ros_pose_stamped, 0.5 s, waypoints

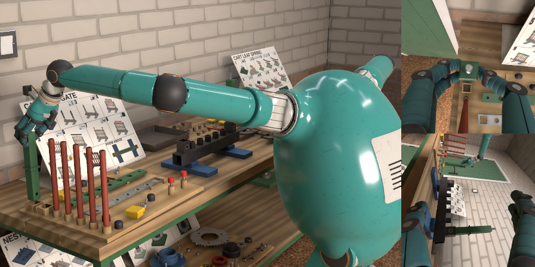R 287 -174 962, 23 95 21, -24 -15 96, 126, tips 0 -75 146, 12 74 147, -12 74 147. L 501 713 1072, 55 16 -82, 24 -97 -3, 18, tips 0 19 145, 12 -16 147, -12 -17 146. Base. Camera -935 1416 1523, 70 -66 -28, -69 -73 -1
right_pose: {position: {x: 0.2875, y: -0.1736, z: 0.9617}, orientation: {x: 0.014, y: 0.629, z: 0.759, w: 0.167}}
right_gripper: {position: 0.1261}
right_thumb: {thumb_x: 0.0000, thumb_y: -0.0750, thumb_z: 0.1456}
right_index: {index_x: 0.0115, index_y: 0.0737, index_z: 0.1467}
right_middle: {middle_x: -0.0115, middle_y: 0.0737, middle_z: 0.1467}
left_pose: {position: {x: 0.5014, y: 0.7129, z: 1.0717}, orientation: {x: -0.947, y: -0.113, z: -0.297, w: 0.050}}
left_gripper: {position: 0.0184}
left_thumb: {thumb_x: 0.0000, thumb_y: 0.0190, thumb_z: 0.1448}
left_index: {index_x: 0.0115, index_y: -0.0164, index_z: 0.1465}
left_middle: {middle_x: -0.0115, middle_y: -0.0166, middle_z: 0.1465}
base: {forward: 0.0000, left: 0.0000, turn_left: 0.000}

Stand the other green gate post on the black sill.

right_pose: {position: {x: 0.2874, y: -0.1740, z: 0.9623}, orientation: {x: 0.015, y: 0.633, z: 0.756, w: 0.167}}
right_thumb: {thumb_x: 0.0000, thumb_y: -0.0749, thumb_z: 0.1456}
right_index: {index_x: 0.0115, index_y: 0.0736, index_z: 0.1468}
right_middle: {middle_x: -0.0115, middle_y: 0.0736, middle_z: 0.1468}
left_pose: {position: {x: 0.4988, y: 0.6726, z: 1.1241}, orientation: {x: -0.948, y: -0.109, z: -0.294, w: 0.050}}
left_gripper: {position: 0.0045}
left_thumb: {thumb_x: 0.0000, thumb_y: -0.0126, thumb_z: 0.1276}
left_index: {index_x: 0.0115, index_y: 0.0083, index_z: 0.1350}
left_middle: {middle_x: -0.0115, middle_y: 0.0085, middle_z: 0.1345}
base: {forward: -0.0001, left: 0.0001, turn_left: 0.000}
